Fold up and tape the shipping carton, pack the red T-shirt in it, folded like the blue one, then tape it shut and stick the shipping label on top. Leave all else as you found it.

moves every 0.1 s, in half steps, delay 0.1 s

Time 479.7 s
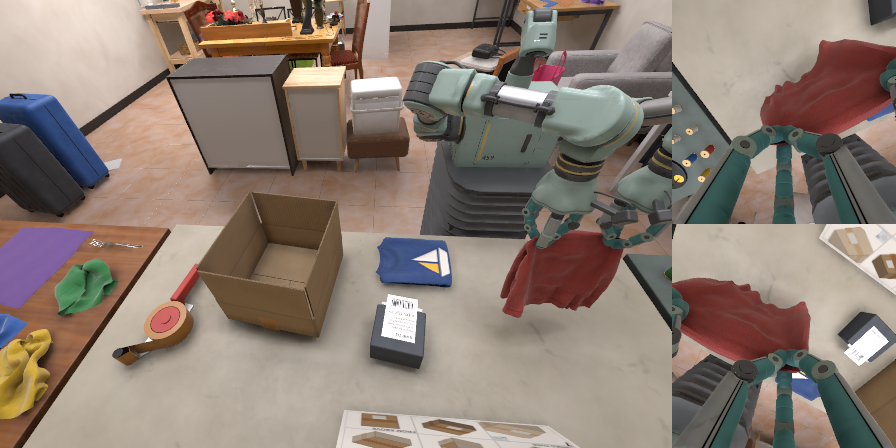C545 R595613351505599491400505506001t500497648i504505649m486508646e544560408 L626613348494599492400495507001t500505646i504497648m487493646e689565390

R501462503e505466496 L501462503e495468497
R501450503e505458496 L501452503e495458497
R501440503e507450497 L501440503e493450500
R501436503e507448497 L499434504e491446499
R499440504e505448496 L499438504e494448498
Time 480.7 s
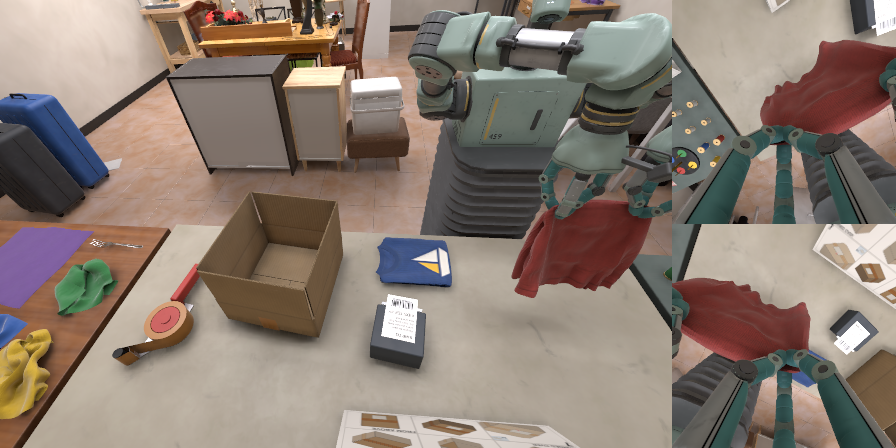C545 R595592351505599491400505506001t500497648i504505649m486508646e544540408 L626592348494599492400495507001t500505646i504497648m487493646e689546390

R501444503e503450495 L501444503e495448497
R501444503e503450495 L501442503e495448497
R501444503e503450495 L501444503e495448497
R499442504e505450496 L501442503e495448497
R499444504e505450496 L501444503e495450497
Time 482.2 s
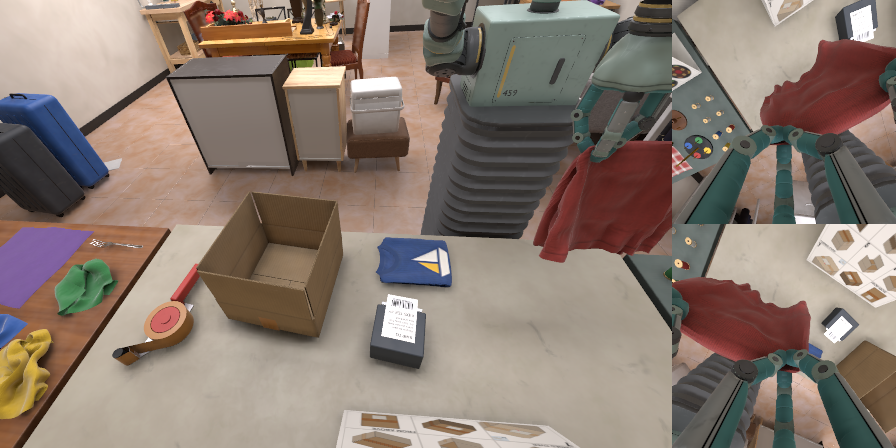C545 R595564352505599491400505506001t500497648i504505649m486508646e543510408 L626563348494599491400495507001t500505646i504497648m487493646e689515390

hold
hold
hold
hold
hold
hold
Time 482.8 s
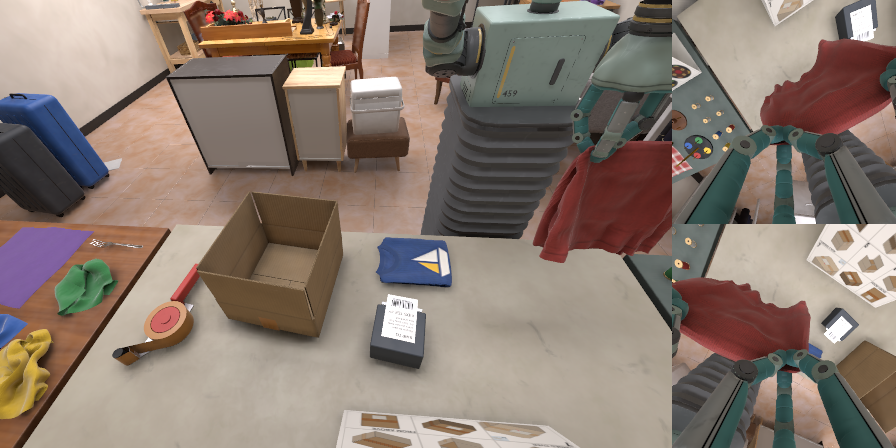C545 R594563351505599491400505506001t500497648i504505649m486508646e544510408 L626563348494599491400495507001t500505646i504497648m487493646e689515390

hold
B500497500
B500491499
B500484498
B500478497
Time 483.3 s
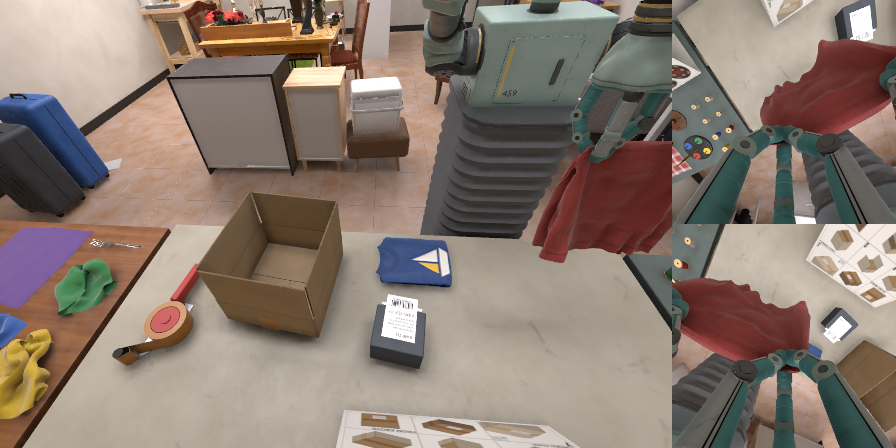C545 R594563351504599491400505506001t500497648i504505649m486508646e542510408 L625563348494599492400495507001t500505646i504497648m487493646e687515390

B500472497
B500465496
B500459495
B500454494
B500450494
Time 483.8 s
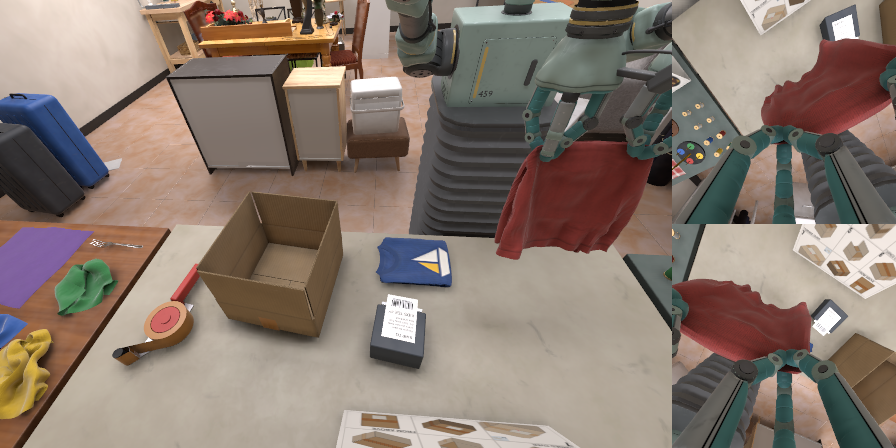C545 R575563354504599491400505507001t500497648i504505649m486509646e524510411 L606563350494599492400495508001t500505646i504497648m487493646e669515391

B500445494
B500441493
B500438493
B500436492
B500434492
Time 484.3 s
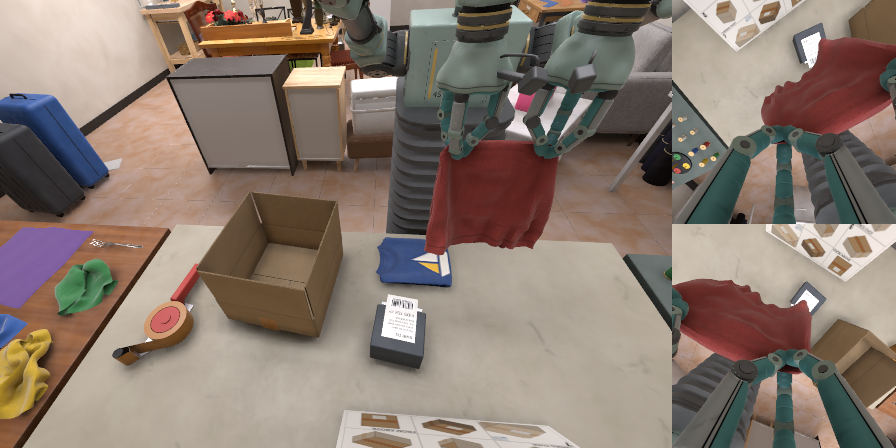C545 R542563358504599491401505510001t500497648i504505649m486509646e493510417 L573563354494599492401495511001t500505646i504497648m487493646e637515393

B500433492
B500433492
B500433492
B500434492
B500436493
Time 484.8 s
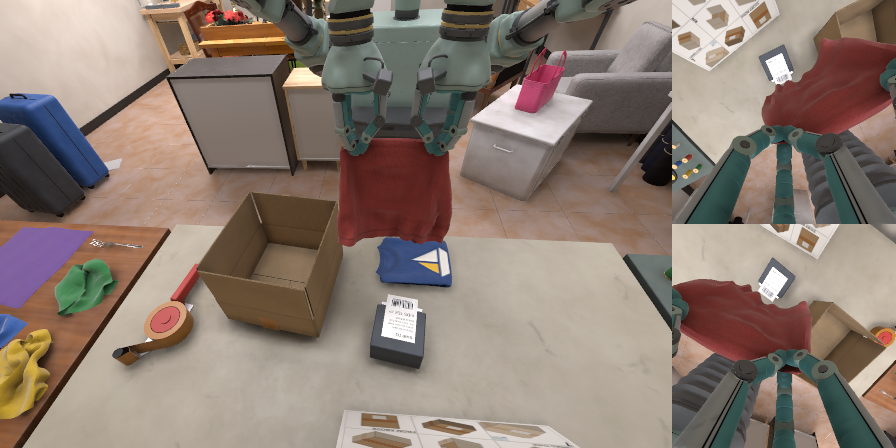C545 R498563366504599490401505513001t500497648i504505649m486509646e447510427 L529563360494599492401495514001t500505646i504496648m487493646e591515398

B500439493
B500441493
B500445493
B500450494
B500454495
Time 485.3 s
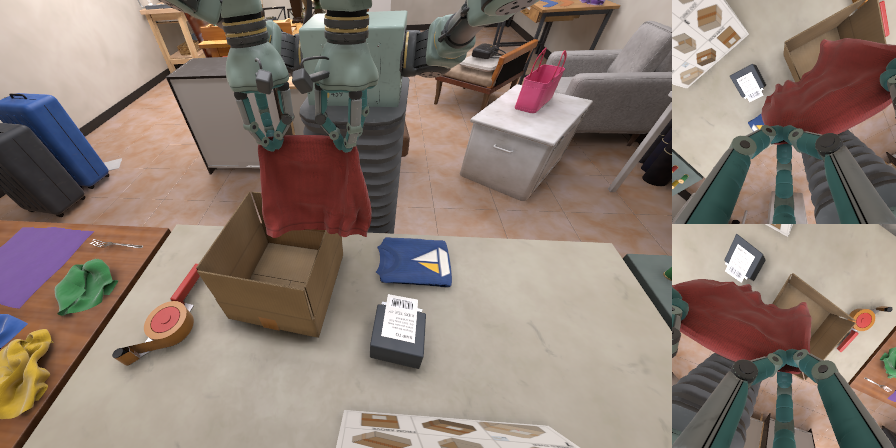C545 R462563373504599490401506516001t500497648i504505649m486509646e415510435 L493563367494599492401495517001t500505646i504496648m487493646e558515402

B500459495
B500465496
B500472497
B500478498
B500484498
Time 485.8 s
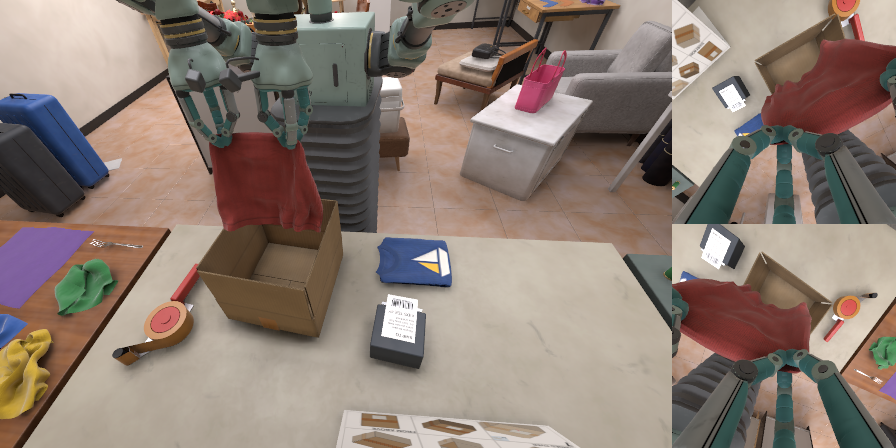C545 R441563377504599490402506517001t500497648i504505649m486509646e397510439 L472563371494599492402495518001t500505646i504496648m487493646e540515405

B501491499
hold
hold
hold
hold
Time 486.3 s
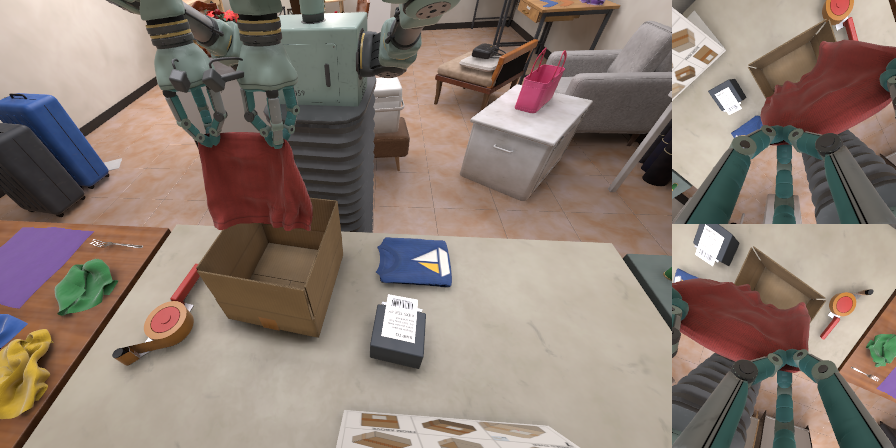C545 R438563378504599490402505517001t500497648i504505649m486509646e395510440 L469563371494599492402495518001t500505646i504496648m487493646e537515405

hold
hold
hold
hold
hold
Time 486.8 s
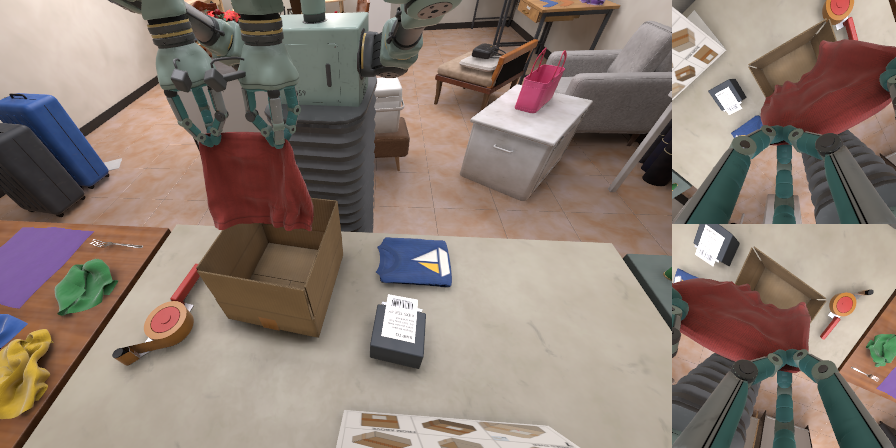C545 R438563378504599490402505517001t500497648i504505649m486509646e395510440 L469563371494599492402495518001t500505646i504496648m487493646e537515405

hold
hold
hold
hold
hold
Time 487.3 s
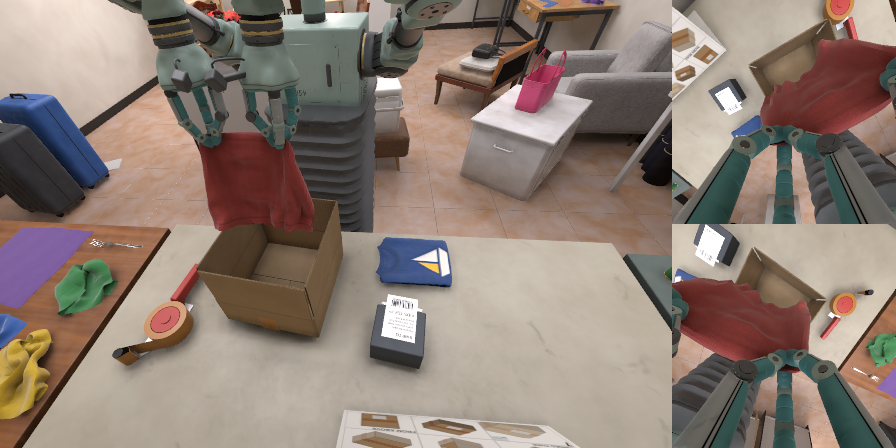C545 R439563378504599490402505517001t500497648i504505649m486509646e395510440 L470563371493599492402495518001t500505646i504496648m487493646e537515405

hold
hold
hold
hold
hold
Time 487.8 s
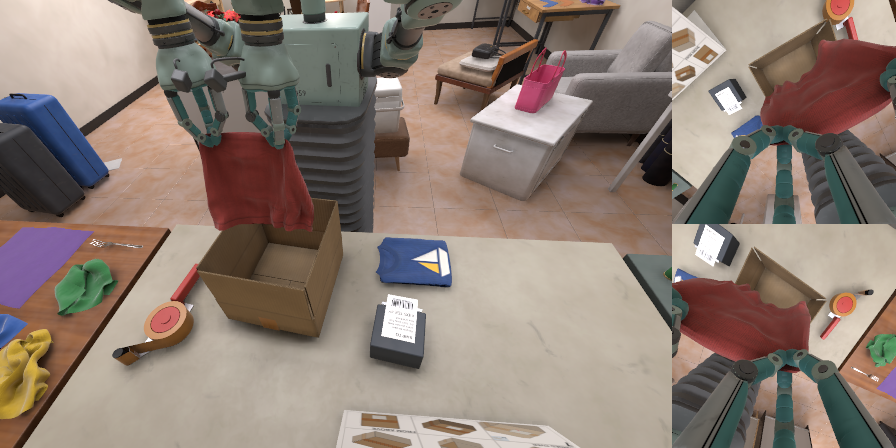C545 R439563378504599490402505517001t500497648i504505649m486509646e395510440 L470563371494599492402495518001t500505646i504496648m487493646e537515405

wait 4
R499498504
R500498507 L500498507
R498500511 L499500509
R498502513 L498502513500502500500
R498504518500502500500 L496504517
R497506522 L496506519500502500500
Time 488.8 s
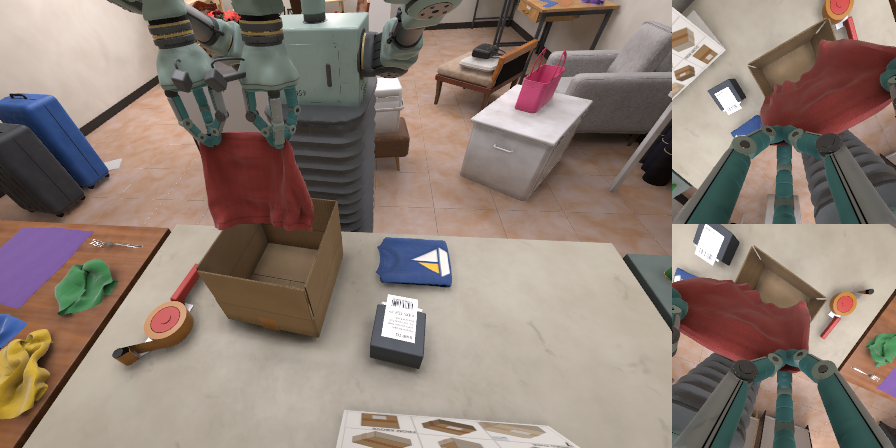C545 R438564379504599490402505517001t500497648i504505649m486509646e394510440 L469564372493599492402495519001t500505646i504496648m487493646e537515405

R496506527500504500500 L496508524500502500500
R497510529 L496512527
R496512531500504500500 L497514529500504500500
R496516534 L496518531
R497520537500504500500 L496520534500504500500
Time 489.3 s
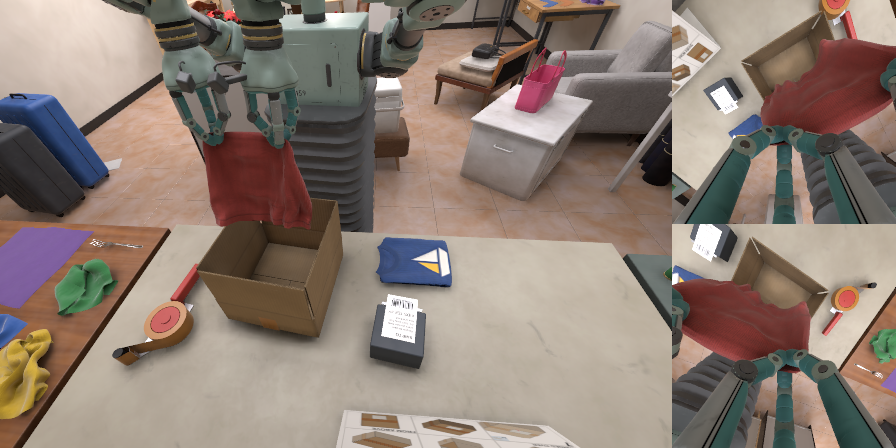C545 R437566384503599490402505520001t500497648i504505649m486509646e389510443 L468567377493599492402495521001t500505646i504496648m487493646e539516404

R496524538500504500500 L496524534500504500500
R499526538500504500500 L499526533500506500500
R500528536500504500500 L501530530
R503530531500504500500 L503532528
R503532528 L504534527
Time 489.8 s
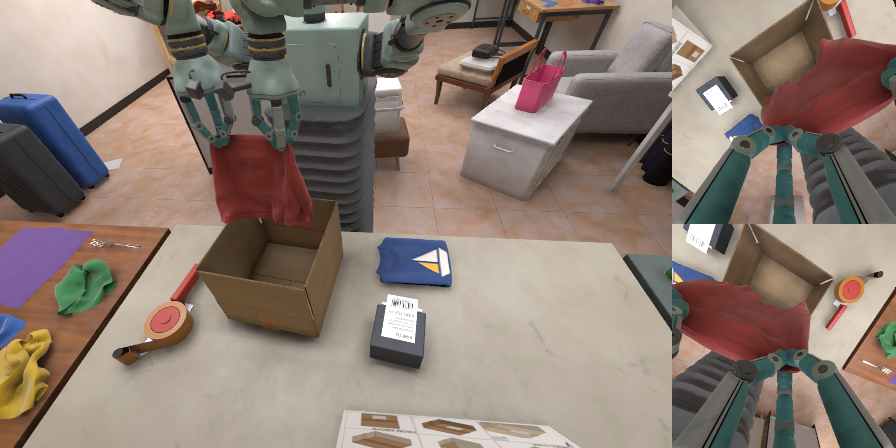C545 R437571391503599490403505522001t500497648i504505649m487509646e384511445 L467572383493599492403495524001t500505646i504496648m487493646e540518403

R504536527 L505538525500502500500
R505540528 L505542525
R506544526 L505544525
R506546526500502500500 L505546525
R506546523 L506548523
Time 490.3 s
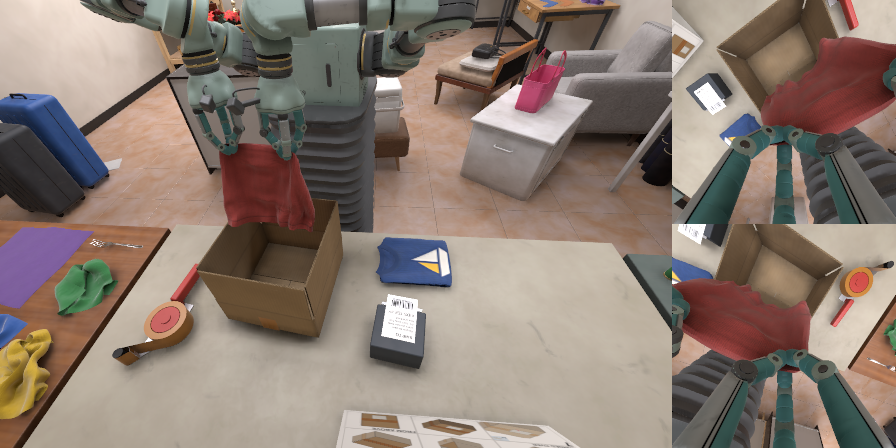C545 R437580396503599490403505524001t500497648i504505649m487509646e380514445 L468581388493599492403495525001t500505646i504496648m487493646e542523401

R506548523 L507548522
R507550522 L506550519502502501500
R508552520 L506550516
R508552517 L507550514
R506550516 L507550514
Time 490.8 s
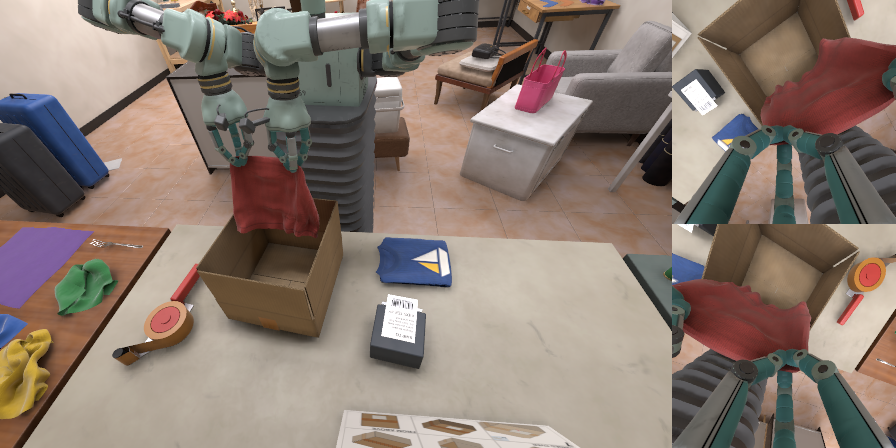C545 R439592401503599490403505524001t500497648i504505649m487509646e378521442 L469593392493599493403495526001t500505646i504496648m487493646e544531398

R504550515 L505550513
R503550514 L503548514
R503550514500502500500 L504548512
R503550514 L504548512
R504550512 L504550512
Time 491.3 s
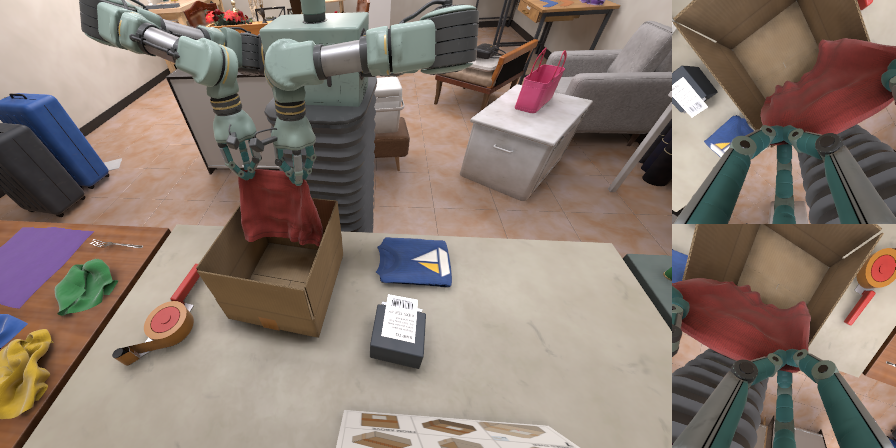C545 R439603403503599490403505525001t500497648i504505649m487509646e377527439 L470604394493599493403495526001t500505646i504496648m487493646e544537395

R505550511 L504550512
R505550511e504528483 L505548511
R503548509e503526485 L503544509
R503542509 L504540508
R503538507 L503536507
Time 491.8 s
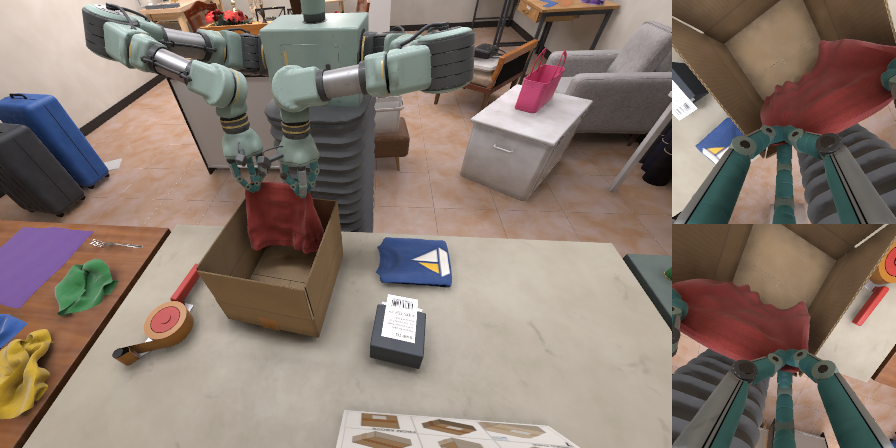C545 R440615405503599490403505525001t500497648i504505649m487509646e377532436 L471615396493600493403495526001t500505646i504496648m487493646e543544393

R504532505 L503532507
R504528505 L503526507
R504520505 L502520504
R501516506 L502516504
R501510503 L502510504
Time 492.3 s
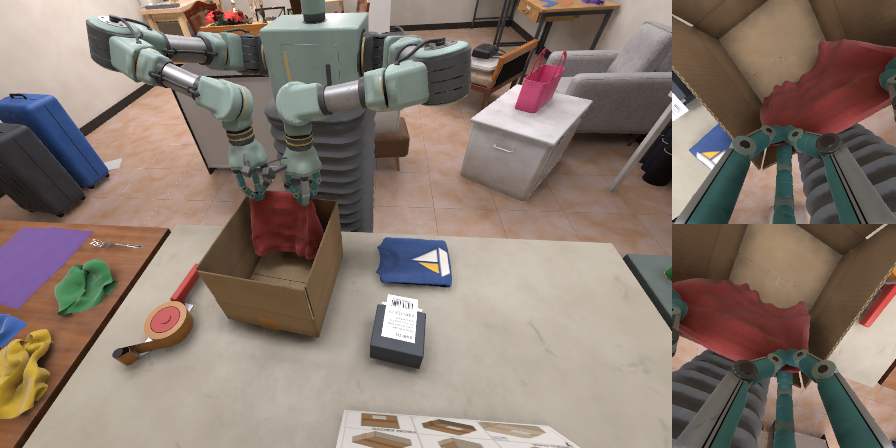C545 R441621405503599490403505525001t500497648i504505649m487509646e378536434 L471621396493599493403495526001t500505646i504496648m487493646e543547393

R501506503 L501506503
R501502503 L501502503
hold
hold
hold
